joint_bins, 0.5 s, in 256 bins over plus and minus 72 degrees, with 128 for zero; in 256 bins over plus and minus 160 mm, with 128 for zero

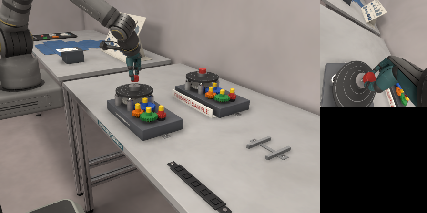R joints 77 27 38 107 27 49 -101, 412 -198 146, 0 0 -100, 77 64 0, 15, tips 13 19 104, 13 56 105, 5 38 53. Torso joints 576. Base. Camera -37 -1094 457, 48 78 -40, 85 -53 0

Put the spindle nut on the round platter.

128 128 128 128 128 128 128 0 127 128 128 128 128 128 128 128 128 128 128 128 128
